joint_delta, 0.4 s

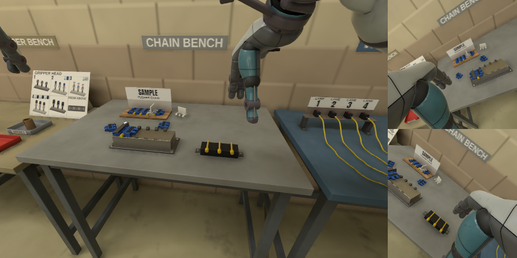R joints 145 49 -75 124 80 -97 72, 633 -125 1116, 0 0 -100, 100 0 0, 119, tips 21 -14 152, 30 130 154, 6 130 155. L joints 147 74 -67 117 89 -98 42, 601 374 1194, 1 0 -100, -100 0 -1, 119, tips 21 14 152, 30 -130 154, 6 -130 154. Torso joints 275. Base. Camera 264 -4 1251, 87 -2 -48, -3 -100 0

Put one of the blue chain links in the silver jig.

R502504503504503499501500 L503499502503502496503500 B573533406
